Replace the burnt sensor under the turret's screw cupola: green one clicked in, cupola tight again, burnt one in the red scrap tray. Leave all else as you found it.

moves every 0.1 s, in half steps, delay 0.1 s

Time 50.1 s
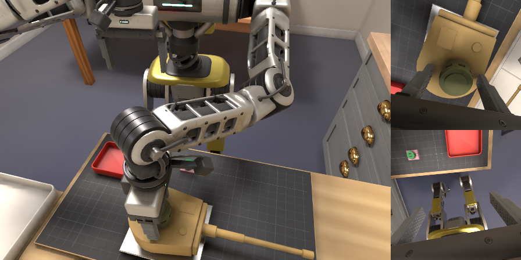C546 R466582376500600500401500510110e399553369 L482618306501600500482500402074e534581352

L500500500500562500500
L500500500500562500500
L499500498500560500500
L499500498500560500500
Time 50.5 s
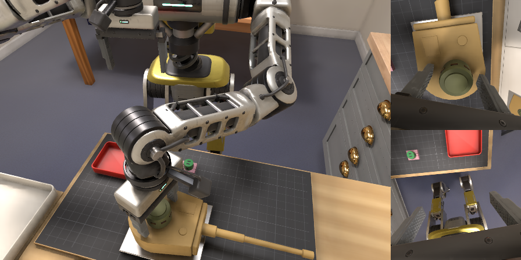C546 R466582376500600500401500510110e399553369 L482618306500600499440500420074e535580351

L500500500500562500500
L501500502500562500500
L500500500500560500500
L500500500500560500500
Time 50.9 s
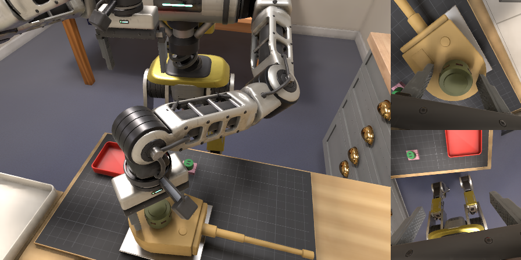C546 R466582376500600500401500510110e399553369 L482618306500600499410499456074e536579351

L500500500500562500500
L500500500500562500500
L500500500500562500500
L500500500500560500500
